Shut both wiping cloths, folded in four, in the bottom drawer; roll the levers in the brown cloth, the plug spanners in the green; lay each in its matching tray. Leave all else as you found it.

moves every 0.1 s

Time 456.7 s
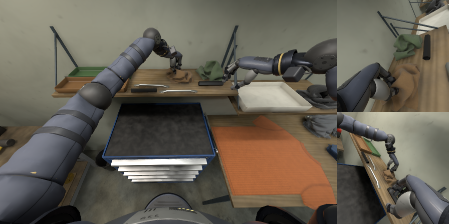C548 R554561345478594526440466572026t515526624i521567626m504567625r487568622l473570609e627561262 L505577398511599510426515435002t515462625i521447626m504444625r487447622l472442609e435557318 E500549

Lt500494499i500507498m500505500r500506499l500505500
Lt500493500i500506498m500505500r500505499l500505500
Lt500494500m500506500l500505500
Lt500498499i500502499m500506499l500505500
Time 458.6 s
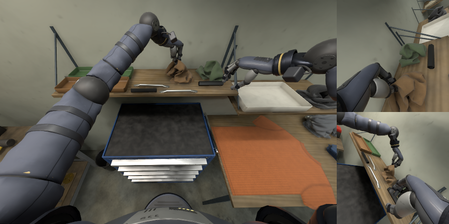C548 R554561345478594526440466572026t515526624i521567626m504567625r487568622l473570609e627561262 L506565397514598513426519435000t514459625i521448626m504449626r487453621l472451609e435552319 E500549

L498474499504499495500e490492500
L497474499505498495500
L497474499505498495500
L497475499504498495500
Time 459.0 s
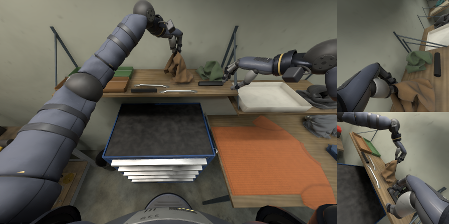C548 R554562345478594526440466572026t515526624i521567626m504567625r487568622l473570609e627561262 L505552397522595521430530435000t514459625i521448626m504449626r487453621l472451609e431549318 E500549

L498477499504499495500
L498480499504499496500
L498483499503499497500
L498487499502499498500
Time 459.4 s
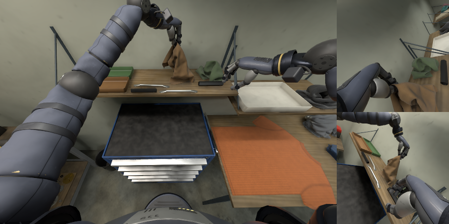C548 R554562345478594526440466572026t515526624i521567626m504567625r487568622l473570609e627561262 L504543397527593526433538436000t514459625i521448626m504449626r487453621l472451609e429547318 E500549

L499493499
L500497500
hold
L500500500
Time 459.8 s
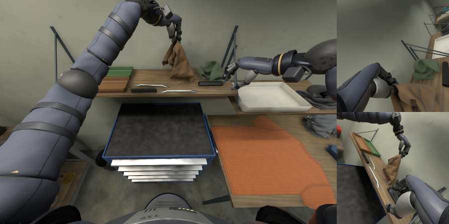C548 R554562345478594526440466572026t515526624i521567626m504567625r487568622l473570609e627561262 L504541397528592527434539436000t514459625i521448626m504449626r487453621l472451609e429547318 E500549

hold
hold
hold
hold
L499501500
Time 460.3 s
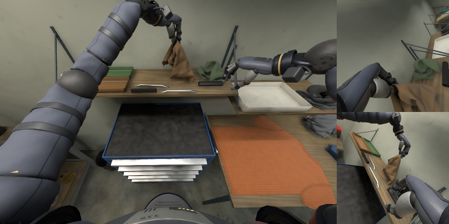C548 R554562345478594526440466572026t515526624i521567626m504567625r487568622l473570609e627561262 L504541397528592527434539436000t514459625i521448626m504449626r487453621l472451609e429547318 E500549

hold
hold
L500499499
hold
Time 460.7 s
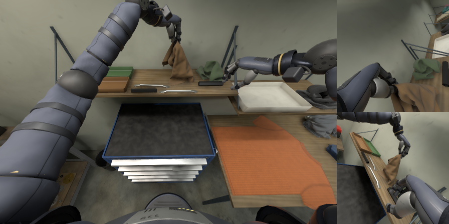C548 R554562345478594526440466572026t515526624i521567626m504567625r487568622l473570609e627561262 L504542397528592527434539436000t514459625i522448626m504449626r487453621l472451609e429547318 E500549

hold
hold
hold
R494500504500502500500t500498500i500502499m500502500r500502500l500502500
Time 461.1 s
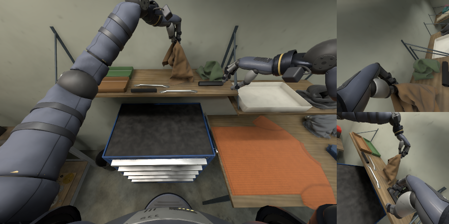C548 R554562345478594526440466572026t515526624i521567626m504567625r487568622l473570609e627561262 L504541397528592527434539436000t514459625i522448626m504449626r487453621l472451609e429547318 E500549

R488501509499504499500
R482502514499506499500i500502500
R477503518499508499500
R473504520499509499500
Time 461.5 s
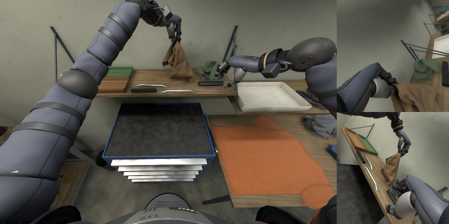C548 R547563350481595526446467577030t515524624i521569625m504569625r487570622l472572609e622564272 L504541397528592527434539436000t514459625i522448626m504449626r487453621l472451609e429547318 E500549

R471505522499509499500
R472506522499510499500
R472506522499510499500
R472506522499510499500
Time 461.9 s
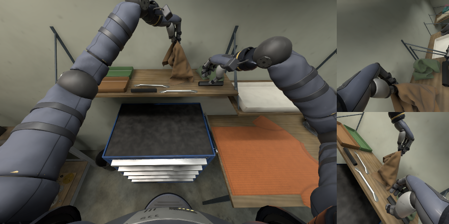C548 R536565360486595527457470585030t515524624i521569625m504569625r487570622l472572609e612566288 L504541397528592527434539436000t514459625i522448626m504449626r487453621l472451609e429547318 E500549

R471507522498510499500
R471507522496511498500
R471508522495511498500
R471508521495511498500
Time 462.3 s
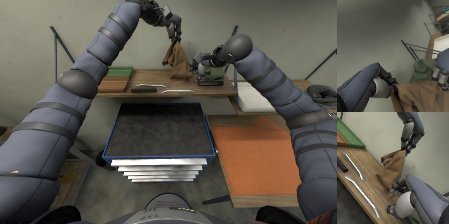C548 R524569370492597523470476592030t515524624i521569625m504569625r487570622l472572609e597566301 L504541397528592527434539436000t514459625i522448626m504449626r487453621l472451609e429547318 E500549

R472509521495511499500
R473510520494511499500
R474511520494511498500
R475512520495511498500
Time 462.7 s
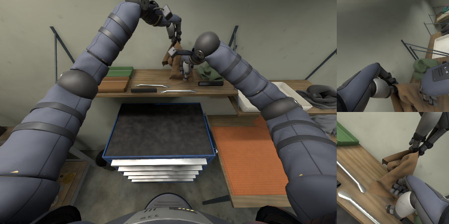C548 R512573378497599514486485598030t515524624i521569625m504569625r487570622l472572609e580564311 L504541397528592527434539436000t514459625i522448626m504449626r487453621l472451609e429547318 E500549

R478514520495511498500
R481517518494508499500e469494510
R484518515494505500500
R489517512496504500500
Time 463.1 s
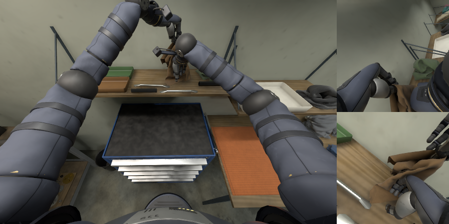C548 R504580386500600505498495600030t515524624i521569625m504569625r487570622l472572609e567562315 L504541397528592527434539436000t514459625i522448626m504449626r487453621l472451609e429547318 E500549

R493513508497503500500
R497507504
hold
hold
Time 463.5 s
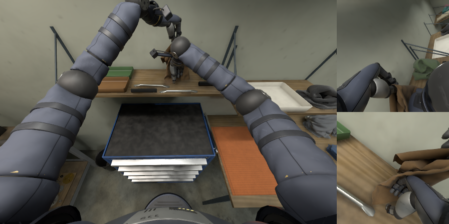C548 R502584388500600502501498600030t515524624i521569625m504569625r487570622l472572609e563562316 L504541397528592527434539436000t514459625i522448626m504449626r487453621l472451609e429547318 E500549

hold
hold
hold
hold
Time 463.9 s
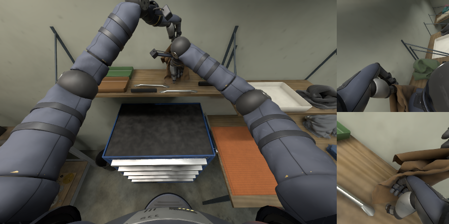C548 R502584388500600503501497600030t515524624i521569625m504569625r487570622l472572609e563562316 L504541397528592527434539436000t514459625i522448626m504449626r487453621l472451609e429547318 E500549

hold
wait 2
R498500498t500501500r500496500l500496500
R495500497t501506499i500497499m500499500r500494500l500495500
R490499497500501500500t500501500i500498500r500499500l500499500
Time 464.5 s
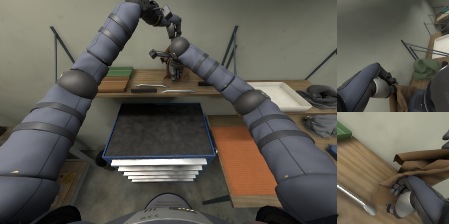C548 R500584388500600503501497600026t515527624i521568625m504569625r487566622l472568609e562562316 L504541397528592527434539436000t514459625i522448626m504449626r487453621l472451609e429547318 E500549

R487499498500502500500t501506499i500497500r500497500l500498500
R486500501500502500500t500498500i500502500m500501500r500502500l500502500
R487502503500502500500i500501500m500500501r500502500l500502500
R490502505501502500500t500497501
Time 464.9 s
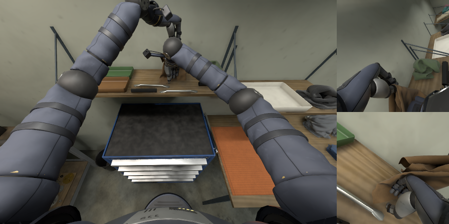C548 R495584388500600502503498600026t515527624i521568625m504569625r487567622l472569609e557562317 L504541397528592527434539436000t514459625i521448626m504449626r487453621l472451609e429547318 E500549

R494501505m500499500
R497500502500501500500
hold
hold
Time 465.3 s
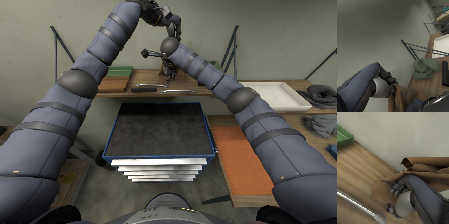C548 R494584389500600503505497600027t515526624i521568625m504568625r487568622l472570609e554561317 L504541397528592527434539436000t514459625i521448626m504449626r487453621l472451609e429547318 E500549

hold
R500500500
hold
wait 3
R500499499500501500500
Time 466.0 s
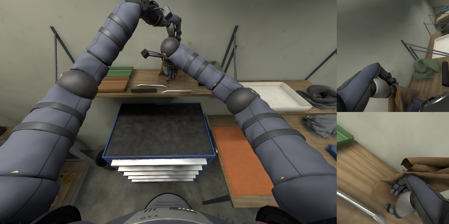C548 R494585389500600503505497600027t515526624i521568625m504568625r487568622l472570609e555561317 L504541397528592527434539436000t514459625i522448626m504449626r487453621l472451609e429547318 E500549

R499499500500502500500
R499500500500503500500
R499500499500504500500
R499500499500505500500
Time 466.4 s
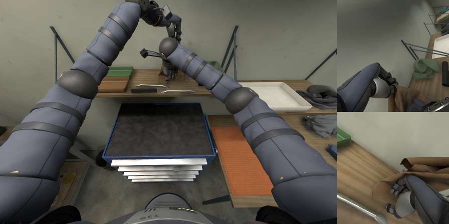C548 R493584389500600503510497599027t515526624i521568625m504568625r487568622l472570609e553561317 L504541397528592527434539436000t514459625i522448626m504449626r487453621l472451609e429547318 E500549

R499500500500506500500
R499499500500506500500
R498499500500506500500
R498499500500506500500
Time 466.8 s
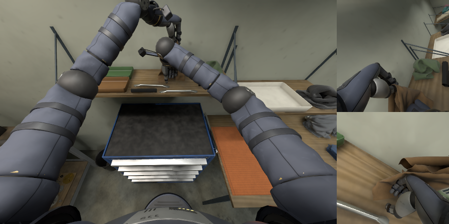C548 R493584389500600503519497598027t515526624i521568625m504568625r487568622l472570609e551560318 L504541397528592527434539436000t514459625i522448626m504449626r487453621l472451609e429547318 E500549

R498500500500506500500
R499500500500505500500
R499500499500505500500
R499499499501506500500
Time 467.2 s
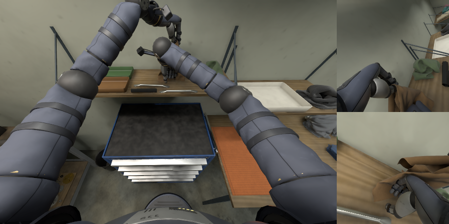C548 R492584389500600503527497596027t515526624i521568625m504568625r487568622l472570609e548560318 L504541397528592527434539436000t514459625i522448626m504449626r487453621l472451609e429547318 E500549

R498500499501506500500
R499500499500506500500
R499500500500506500500
R498500500500506500500
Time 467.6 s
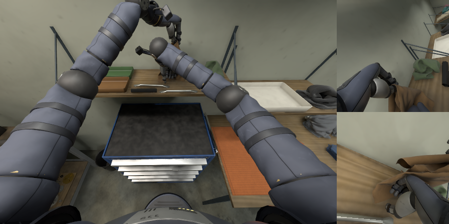C548 R492584389501600503536497593027t515526624i521568625m504568625r487568622l472570609e545559318 L504541397528592527434539436000t514459625i522448626m504449626r487453621l472451609e429547318 E500549

R498500500500505500500
R499499500500505500500e495492501
R500499500500506500500e495491501
R500499500500506500500
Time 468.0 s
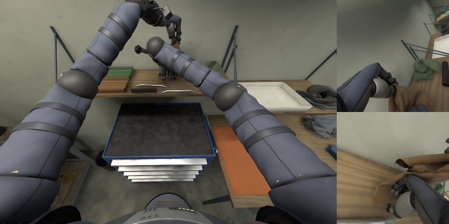C548 R491584389501600503544497590027t515526624i521568625m504568625r487568622l472570609e543557318 L504541397528592527434539436000t514459625i522448626m504449626r487453621l472451609e429547318 E500549

R499500500500506500500e494493500
R499500500500506500500
R499499500500505500500e495492500
R499500500500505500500e493491501 L500500500
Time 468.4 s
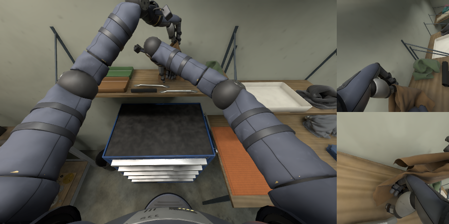C548 R491584390501600503551497586027t515526624i521568625m504568625r487568622l472570609e540554318 L504542397528592527434539436000t514459625i522448626m504449626r487453621l472451609e429547318 E500549

R499500500500506500500e492492500
R499500500500506500500
R499500500500506500500e493493499
R499500500500505500500
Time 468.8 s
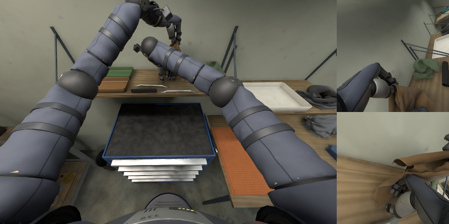C548 R490585390501600503558497581027t515526624i521568625m504568625r487568622l472570609e537551317 L504542397528592527434539436000t514459625i522448626m504449626r487453621l472451609e429547318 E500549

R500499500500504500500e495493500
R500500500500504500500e496493499 Le500499500
R500500500500503500500e495494500
Re497498500
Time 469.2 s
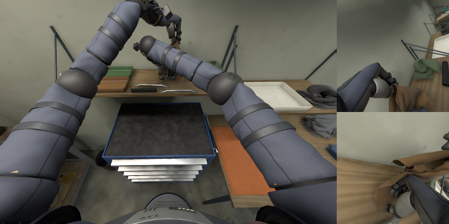C548 R490584390501600503563497578027t515526624i521568625m504568625r487568622l472570609e535549317 L504541397528592527434539436000t514459625i522448626m504449626r487453621l472451609e429547318 E500549

hold
hold
hold
hold
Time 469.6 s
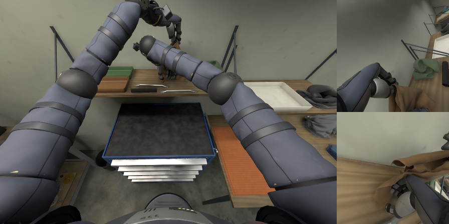C548 R490584390501600503563497578027t515526624i521568625m504568625r487568622l472570609e535548317 L504541397528592527434539436000t514459625i522448626m504449626r487453621l472451609e429546318 E500549

hold
hold
R500499499501500499500
Re501496500
R499499499502500498500
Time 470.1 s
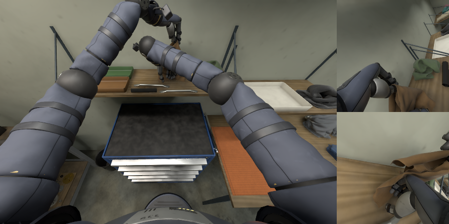C548 R490584390502600504563496578027t515526624i521568625m504568625r487568622l472570609e535548317 L504541397528592527434539436000t514459625i522448626m504449626r487453621l472451609e429546318 E500549

R499499499503500497500
R499499499504500497500
R498498500504500497500
R499498500504499497500
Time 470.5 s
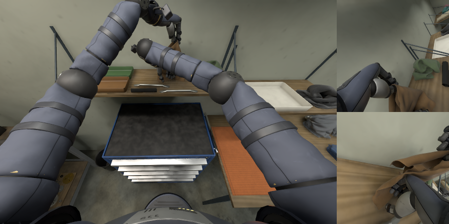C548 R490583390507599509562489577027t515526624i521568625m504568625r487568622l472570609e535547317 L504541397528592527434539436000t514459625i522448626m504449626r487453621l472451609e429546318 E500549

R498499499505499496500
R499499499505500496500
R498499499504500497500
R498499499504500497500
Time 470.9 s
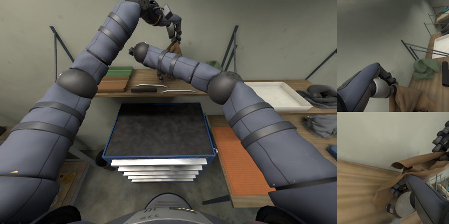C548 R489583390512598515561481577027t515526624i521568625m504568625r487568622l472570609e535548317 L504541397528592527434539436000t514459625i522448626m504449626r487453621l472451609e429546318 E500549

R497499499504500496500
R497499500504499496500
R498499500504499497500
R498499501504499497500
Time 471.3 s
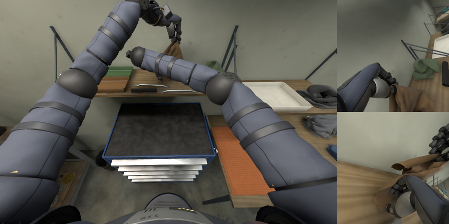C548 R488582390517596522559473576027t515526624i521568625m504568625r487568622l472570609e534548317 L504541397528592527434539436000t514459625i522448626m504449626r487453621l472451609e429546318 E500549

R497499502504499497500
R496499503505499497500
R496499503505498497500
R496499503504498497500
